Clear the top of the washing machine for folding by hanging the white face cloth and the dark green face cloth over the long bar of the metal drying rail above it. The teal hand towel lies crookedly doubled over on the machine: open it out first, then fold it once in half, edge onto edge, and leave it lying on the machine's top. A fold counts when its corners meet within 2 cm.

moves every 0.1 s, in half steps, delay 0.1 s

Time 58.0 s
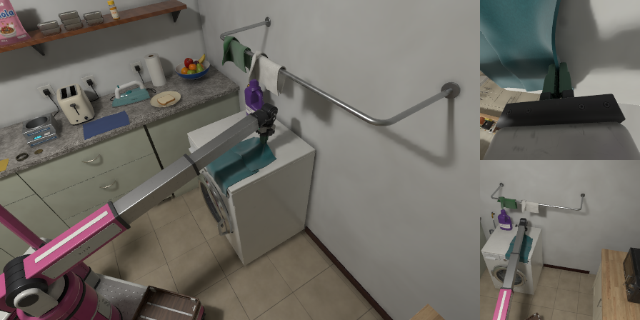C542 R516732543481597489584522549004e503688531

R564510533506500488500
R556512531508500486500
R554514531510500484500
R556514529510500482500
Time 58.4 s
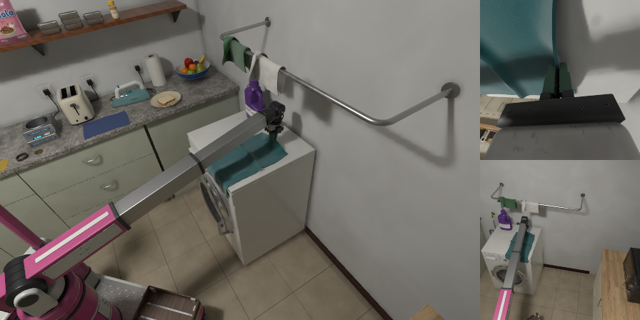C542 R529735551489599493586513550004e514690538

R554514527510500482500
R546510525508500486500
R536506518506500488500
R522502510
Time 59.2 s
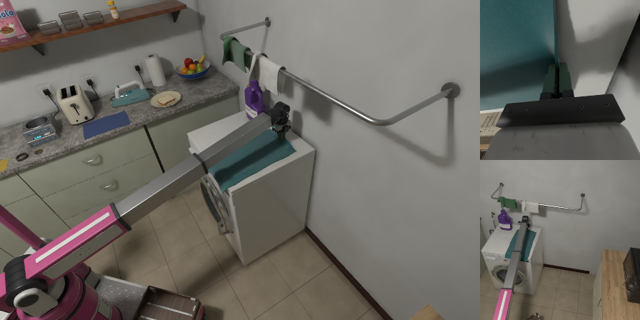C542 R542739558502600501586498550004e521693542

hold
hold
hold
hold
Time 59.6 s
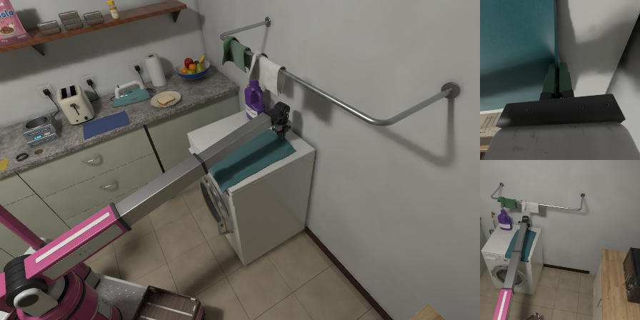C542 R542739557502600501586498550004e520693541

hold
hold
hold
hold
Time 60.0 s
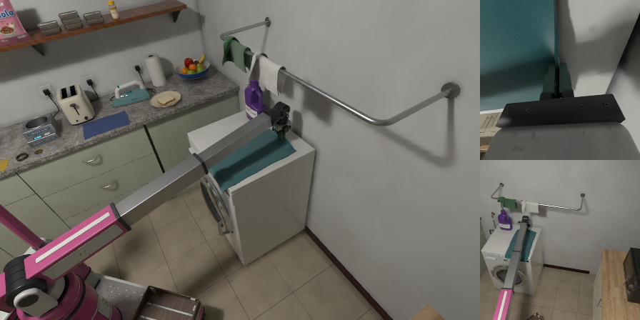C542 R542739557502600501586498550004e520693541

R502496500
R508500502502500496500
R514504506504500492500
R516506506506500490500
R514504506506500490500
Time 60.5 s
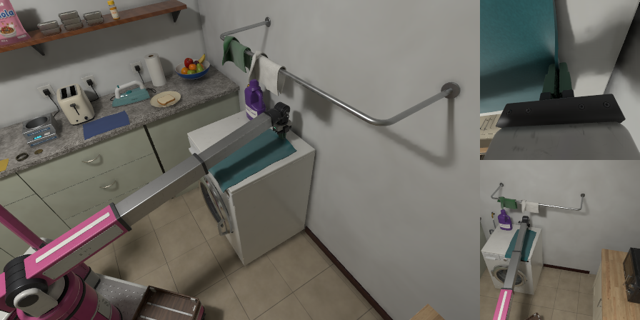C542 R543740558505600503586495550004e521694542

R508502502
R502498500
hold
hold
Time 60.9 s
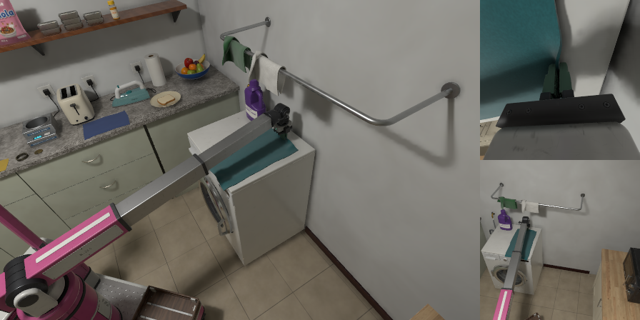C542 R545741559509599505586490550004e521695541

hold
R500496500500500500514
hold
hold
hold
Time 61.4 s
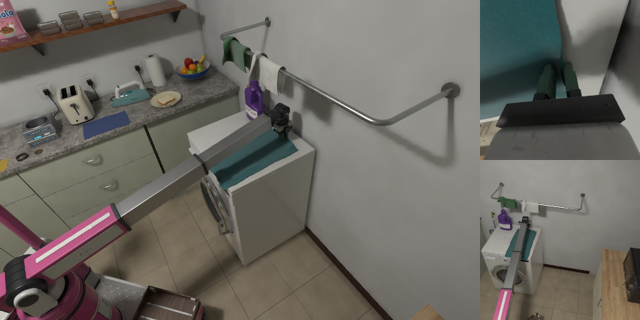C542 R545741560509599505586490550018e521695542

R500496498500500500518
R500494498
R502488498500500498507
R506470502504500494500
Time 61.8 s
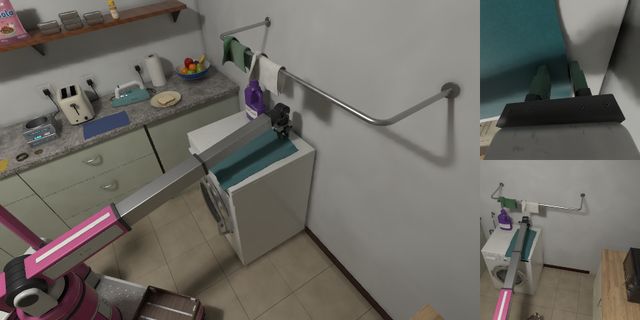C542 R545741560509599505586490550044e521695542

R508450504506500490507
R500438496506500488500
R486434488506500488500
R458438469506500490500
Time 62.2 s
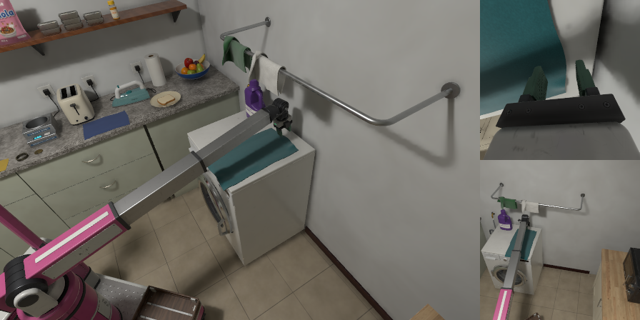C542 R546730560516598509585482550051e519687540

R435442455506500492500
R419452445504500494500
R413460445504500492500
R411472445506500488500
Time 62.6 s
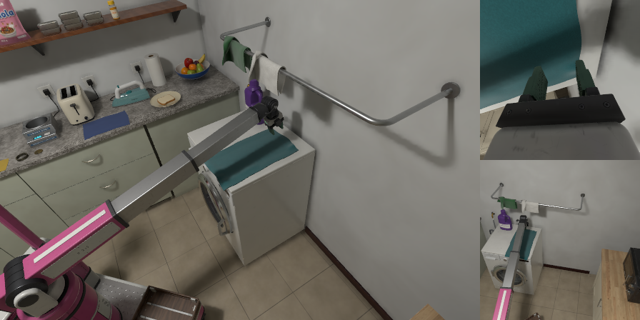C542 R529718549523596513583474549051e498676527

R411486445508500486500
R409498445508500484500
R409502445510500484500
R407504447510500484500
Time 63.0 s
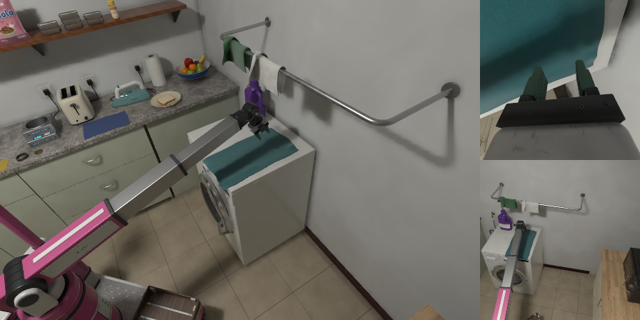C542 R512717538532593519580463547051e480677516

R409506447508500484500
R407506447508500484500
R407506447510500484500
R407504447510500484500
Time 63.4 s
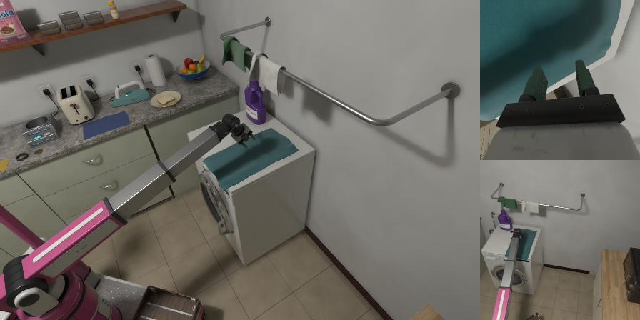C542 R489720525544586526574449543051e448683497

R409506447508500484500
R407506447508500484500
R407506445510500484500
R409504445510502484500
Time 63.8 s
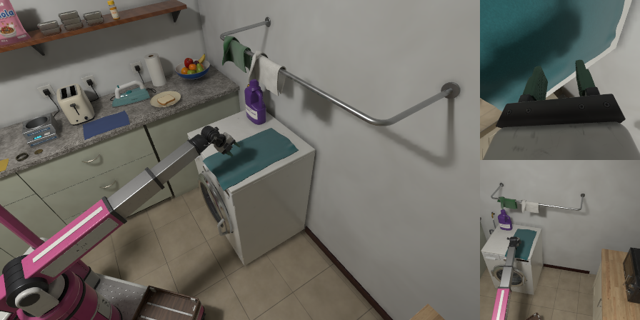C542 R472721515553579531568439540051e430687486

R409506447508500484500
R409510449508500484500
R413514449510500482500
R429524457514500476500
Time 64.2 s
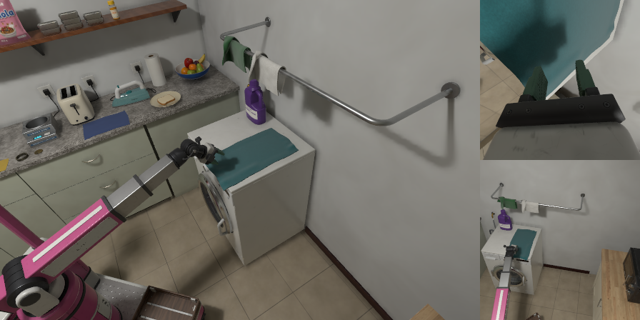C542 R452723504562569536560428535051e406694471

R446534467516500470500
R464542478520500462500
R474546484525500458500
R480542488522500462500
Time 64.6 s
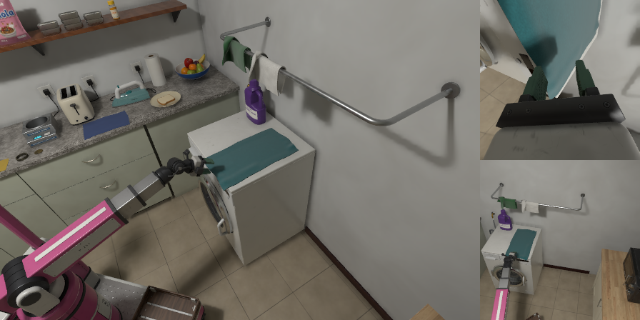C542 R441733497578542545537409521051e384715458

R486536490518500466500
R488532490516500470500
R490526492512500478500
R492518494510500484500
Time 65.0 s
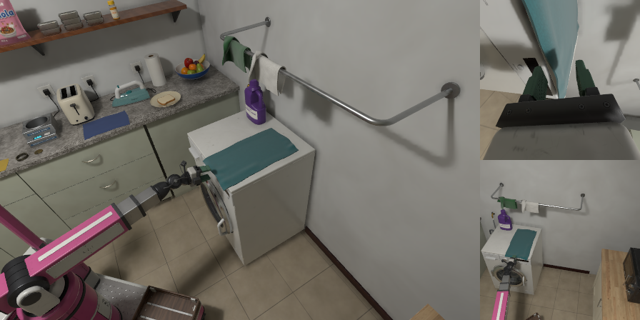C542 R439740496585520549518402510051e379728455

R494514494508502486500
R494514494508500488500
R498506496504500492500
R500500498
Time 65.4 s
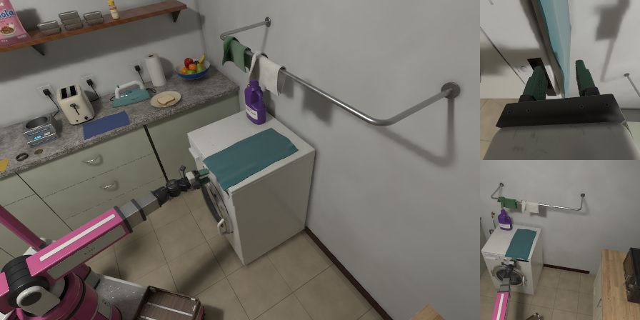C542 R437744495586509550508400504051e377737453

R500496498500500500500
hold
hold
R512498506
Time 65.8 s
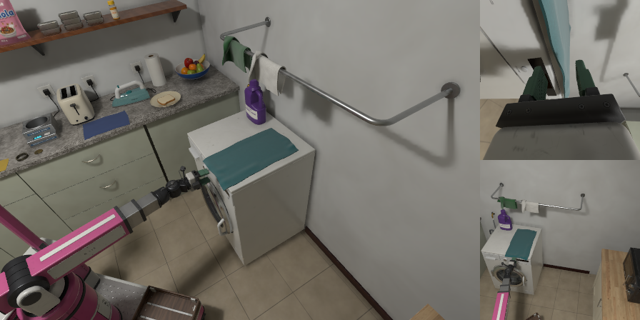C542 R437744495586509550508400505051e377738453

R524498514
R530498516
R528496514
R528496512
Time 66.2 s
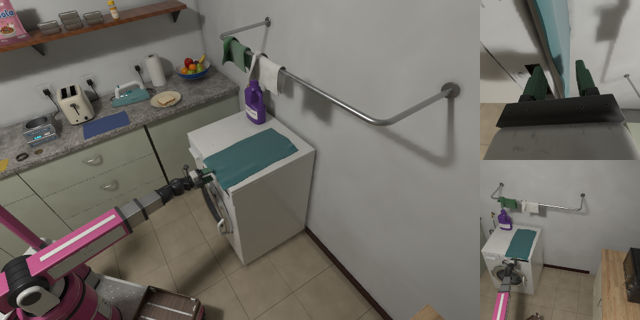C542 R443744499586509550508400505051e382738457

R524498510500500500488
R514496506
R504496500502500500487
R500496498
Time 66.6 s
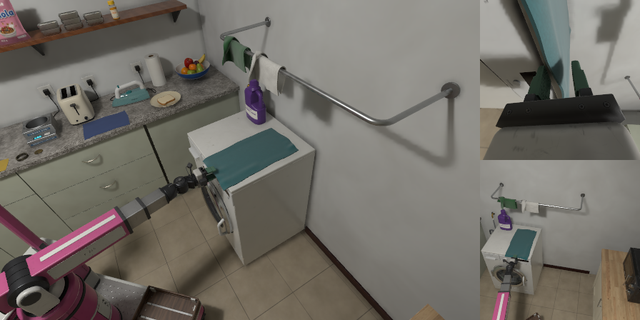C542 R446744500586509550508400504027e385738459

R500494498500500500487
hold
R500496498500500500492
R500496498
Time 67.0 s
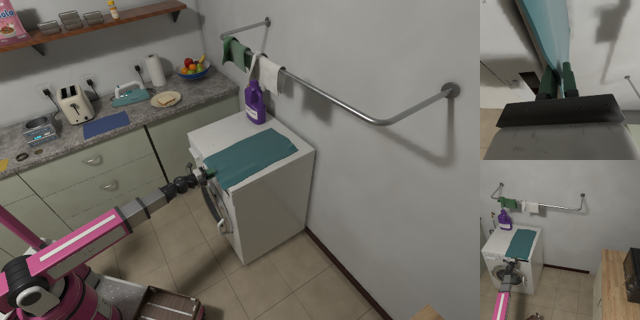C542 R446744500586509550508400504004e385738459

R500494498
hold
R500494498
hold
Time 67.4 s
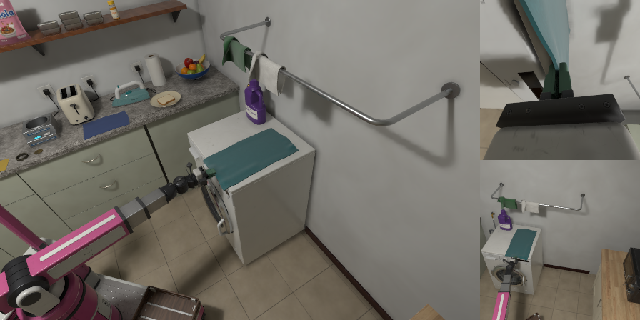C542 R446743500586509550508400504004e385737459

hold
hold
R502498498496500508500
R502496498492500514500
R502496500492500516500
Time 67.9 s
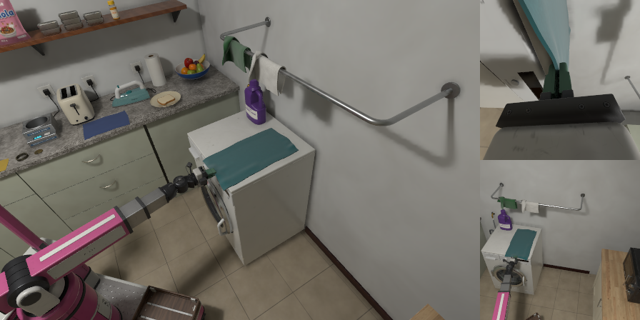C542 R446743500586513550511401507004e386735459

R502496500492500518500
R502496498488500524500
R500496498482500530500
R498496500482500534500
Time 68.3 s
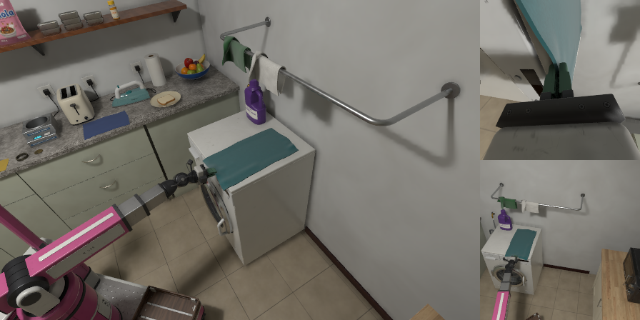C542 R446742500583530547526405515004e388726460

R498496500482500534500
R500494500482498534500
R500494498482498534500
R500496498482500534500
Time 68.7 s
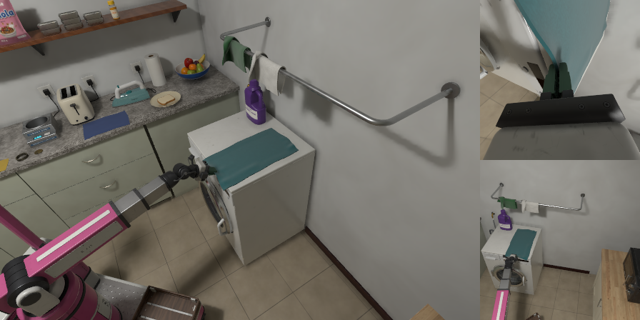C542 R446742501571556542549417528004e393715464

R500496498482500534500
R500496498482500534500
R502496498482500534500
R502496500482500534500
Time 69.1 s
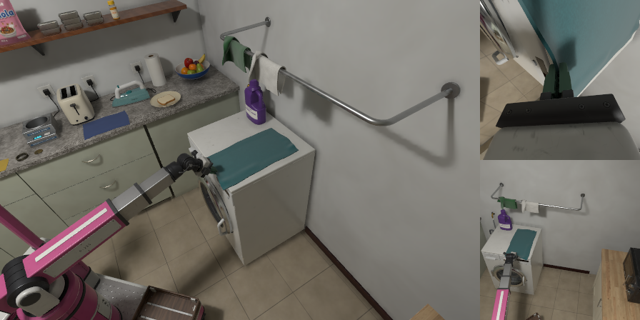C542 R446742501557575533565434538004e399708467

R504498500482500534500
R504496498482500534500
R502496498482500534500
R500496498482500534500
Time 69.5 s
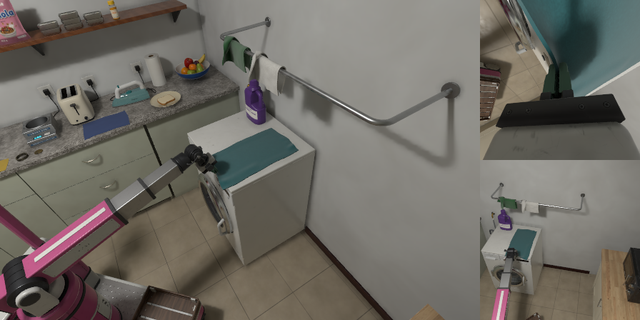C542 R446742501534592520580461546004e412700475

R502496500482500534500
R502496500482500534500
R502494500482500534500
R506490502482500532500
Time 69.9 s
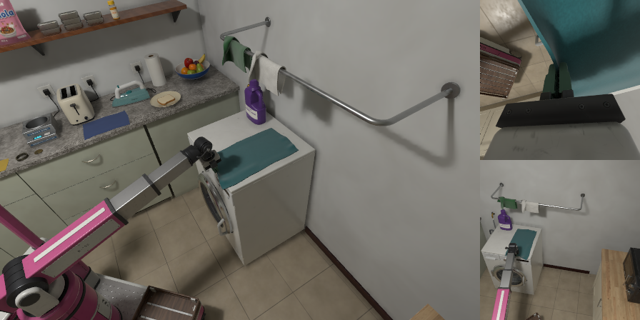C542 R447741501513599508586485550004e421697481

R512484504482500532500
R518480506482500532500
R524478510484500530500
R528478512490500520500
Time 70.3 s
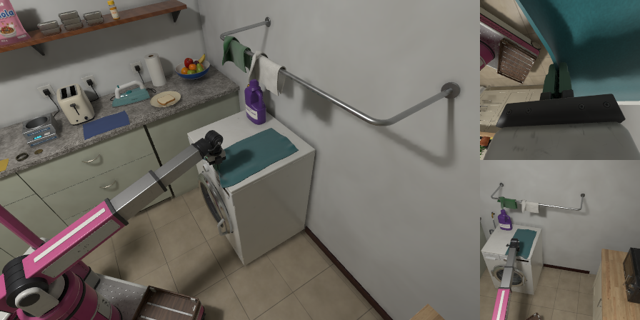C542 R449738502487599492585515550004e438694491

R530478514494500510500
R532478516
R534482518498500502500
R536484518500500502500
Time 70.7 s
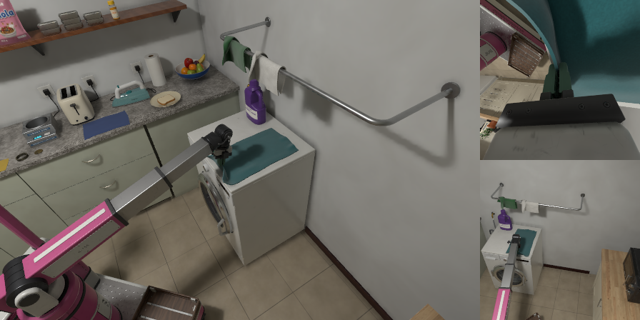C542 R456734506480597488584524549004e447691497

R540486521
R546490523
R548494525
R546496525
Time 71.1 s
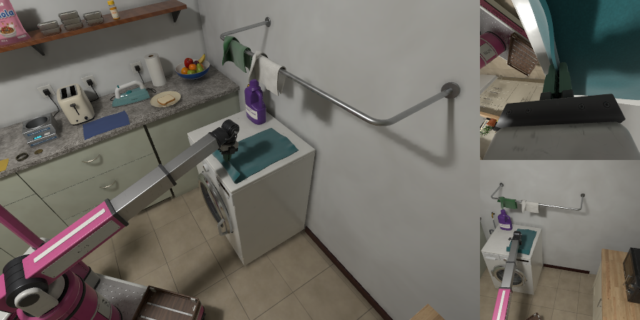C542 R465732511479597488584524549004e457689502

R538498520
R522498510
hold
hold
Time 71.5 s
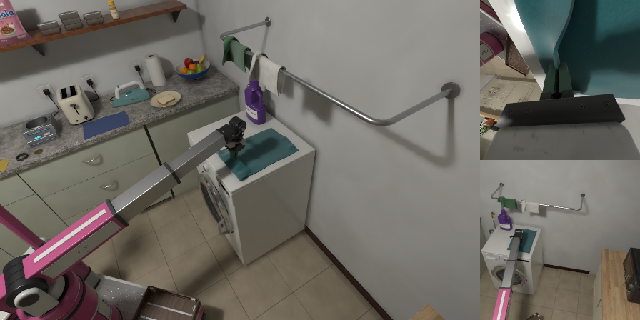C542 R471732515479597488584524549004e462689505

hold
hold
hold
R520496510
R542494523
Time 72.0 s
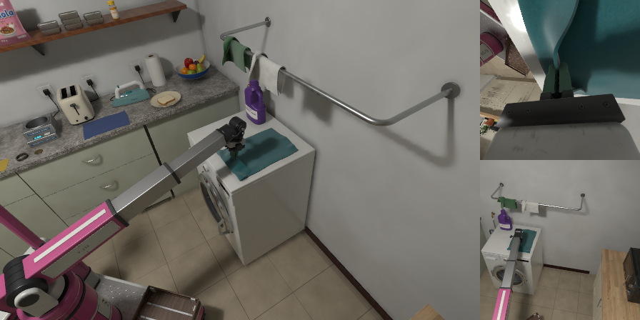C542 R472732515479597488584524549004e462689505

R564494537
R575494543
R581494547
R581492547
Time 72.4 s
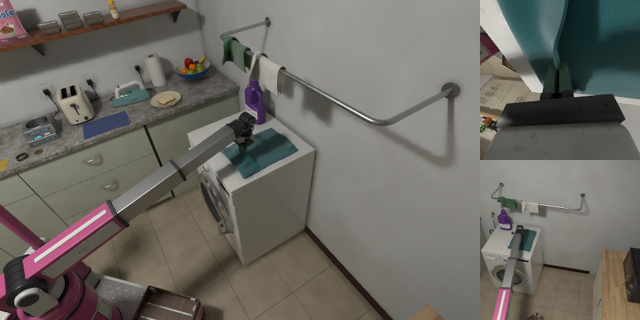C542 R488731526479597488584524549004e478688516

R583492549
R587494551500500498500
R589496551502500498500
R589496551502500496500
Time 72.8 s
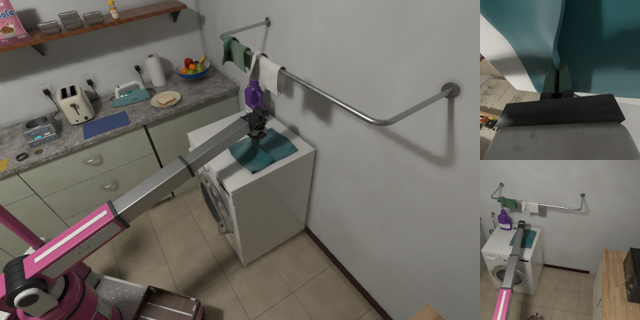C542 R506731537480597488584524549004e496687528

R587494549502500496500
R581494547502500496500
R573496541506500492500
R564498537508500486500
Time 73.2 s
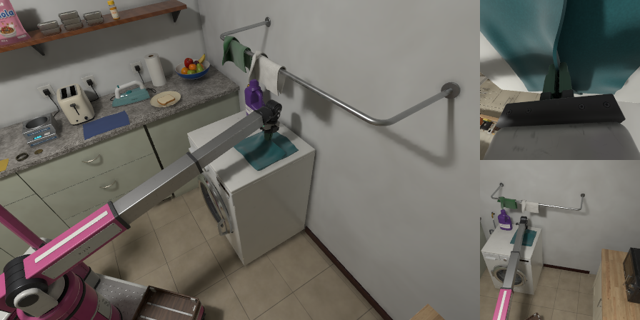C542 R522731547482598489585521549004e509687536

R560498533510500482500
R558498531510500482500
R552498527510500484500
R540498521508500486500
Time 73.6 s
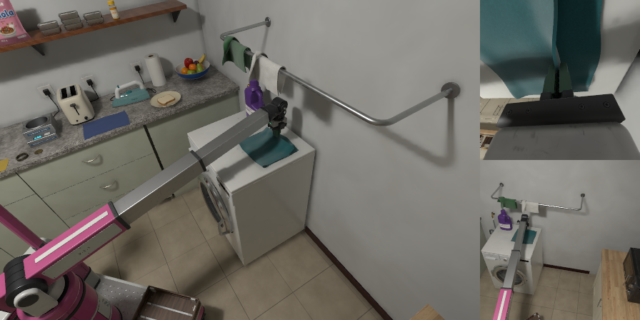C542 R536731555495600498586505550004e518686541

R522496510
hold
R500496500
hold
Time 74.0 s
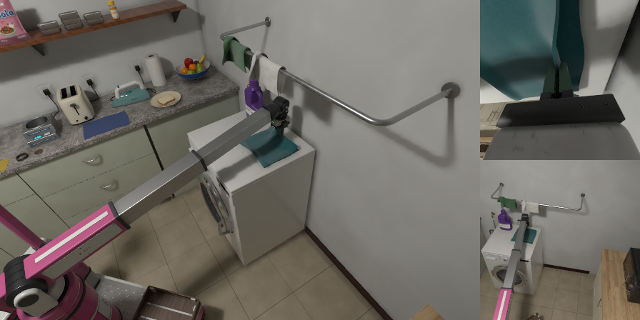C542 R539731557498600499586502550004e520686542

hold
R500496498500500498500
hold
hold
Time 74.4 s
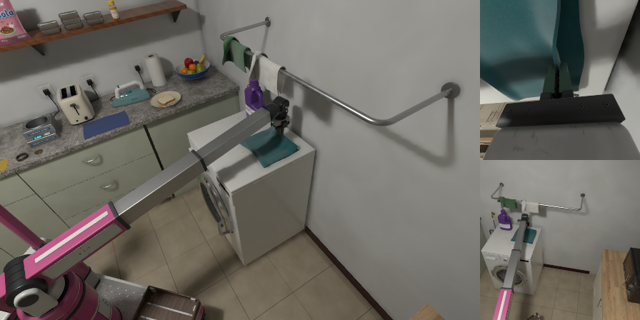C542 R539731557499600499586501550004e519686542

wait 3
R508508504504500496500
R516520508506500490500
R516528508506500492500
R512528506504500494500
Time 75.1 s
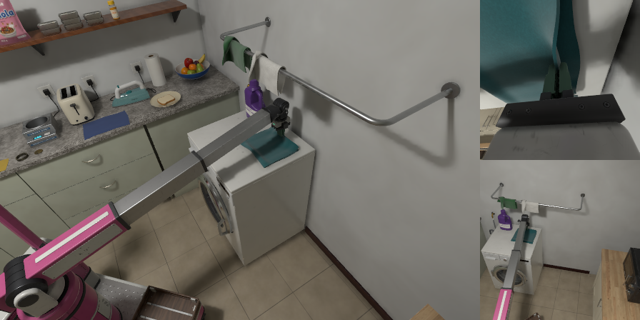C542 R541734558503600502586496550004e519688542

R510528504
R508524502502500496500
R504512500
hold
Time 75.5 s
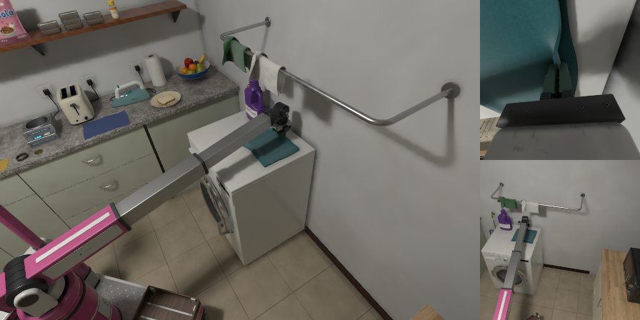C542 R543740559506600504586493550004e520695542

hold
R500496500500500500514
hold
R500498498
hold
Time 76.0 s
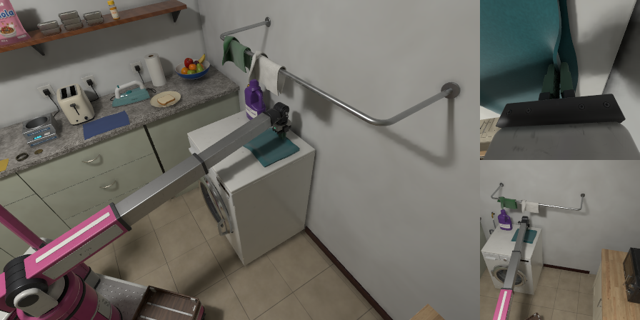C542 R543740560506600503586493550018e520695542

R500496498500500500518
R502492500
R502486500500500500504
R506470500502500496500
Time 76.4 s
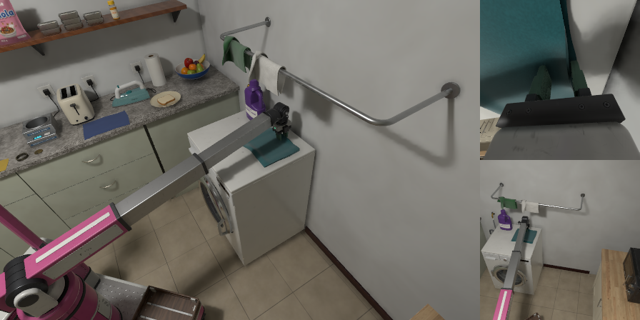C542 R543740560506600503586493550036e520695543

R508450502506500490505
R504436500508500488500
R492432494506500490500
R468426480
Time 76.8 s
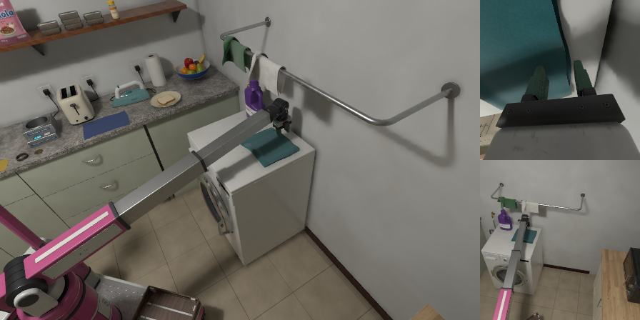C542 R544730560512599507586486550045e517684541

R444422467502500498504
R429430455
R425438449
R421452441
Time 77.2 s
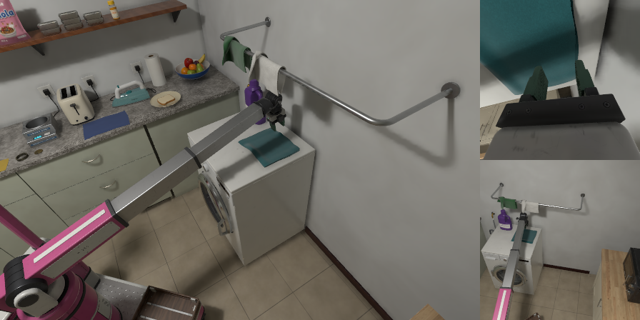C542 R532715553514599509585484549049e503670532

R419466433500500500504
R419478427
R419488425
R419492425
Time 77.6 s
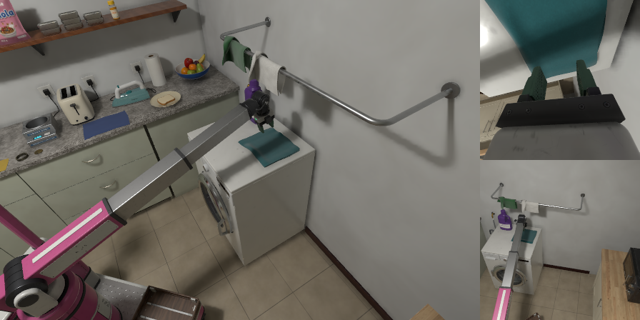C542 R515709538514599509585483549053e486666517

R419490425500500500504
R419490425
R419492425
R421492425
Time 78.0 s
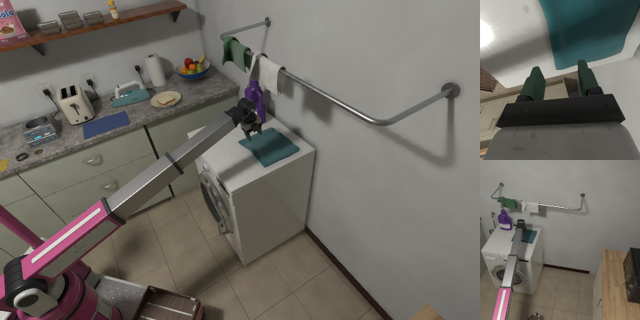C542 R497707522514599509585483549057e468666501

R421492425498500500504
R419492425
R419490425
R423490427
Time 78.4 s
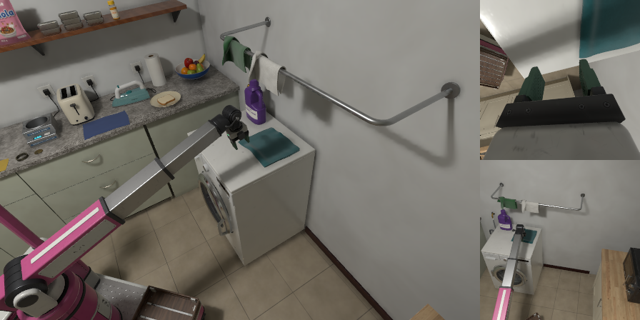C542 R480706506515599508585483550061e451665485

R427492431500500502503
R443494445
R460494461
R480496482
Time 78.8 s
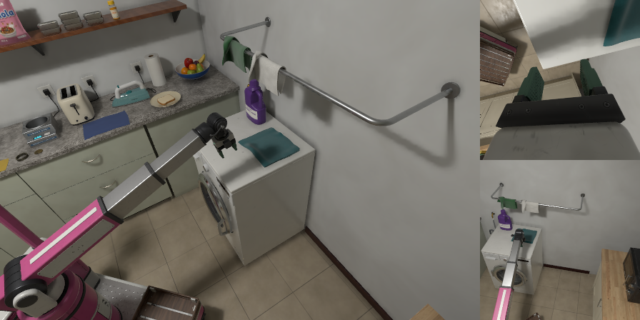C542 R467705494514599508585484550064e441665475

hold
hold
hold
hold
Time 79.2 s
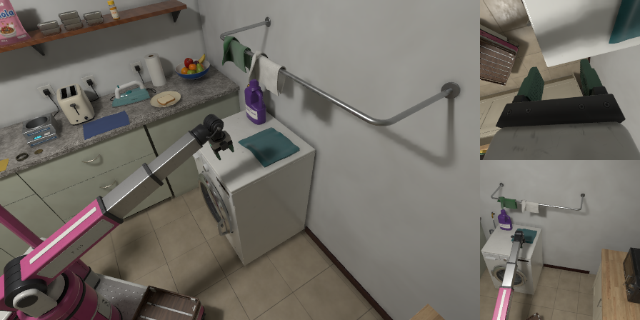C542 R465705491514599508585484550064e438665473

hold
hold
hold
hold
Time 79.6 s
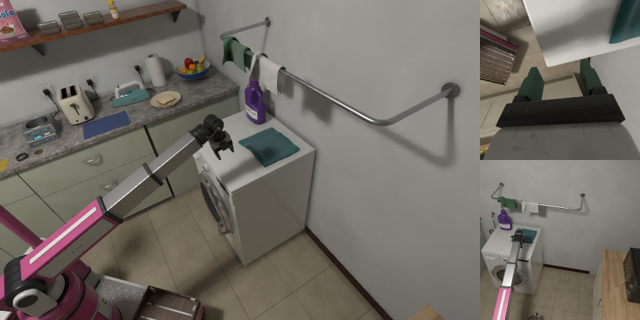C542 R465705491514599508585484550064e438665473

hold
hold
hold
hold
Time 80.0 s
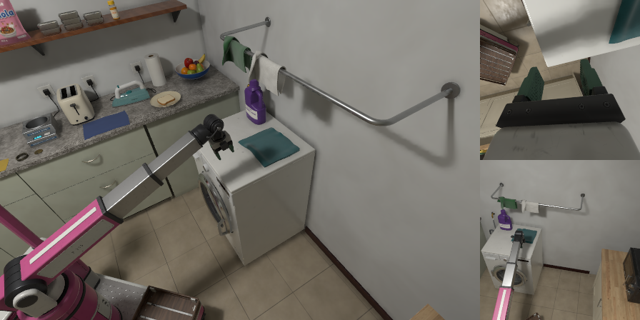C542 R465705491514599508585484550064e438665473

done
